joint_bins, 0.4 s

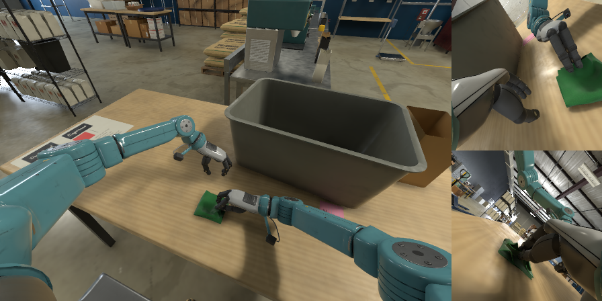R joints 61 -1 -108 44 14 43 49, 419 175 29, -4 71 -71, -3 71 71, 0, tips 15 39 126, 22 50 126, 4 49 126. L joints 60 43 -66 71 97 -58 -55, 531 239 55, 0 0 -100, -37 93 1, 38, tips 15 -20 124, 21 -73 125, 4 -74 125. Torso joints 419. Head 22 42. Camera 113 31 582, 69 28 -67, 37 -93 0

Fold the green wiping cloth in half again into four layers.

129 120 123 108 124 147 134 0 128 128 128 128 128 128 128 128 128 128 128 128 128 128 128 128 102 128 128 128 128 128 128 128 128 128 128 128 128
